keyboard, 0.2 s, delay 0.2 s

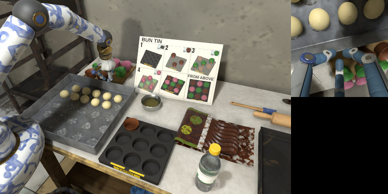R -220 619 900, -10 98 19, -47 -22 86, 16, tips 0 -16 147, 14 8 147, -14 8 146. Base. Camera 706, -2 64 77, 100 3 0

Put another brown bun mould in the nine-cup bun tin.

> a13 w25
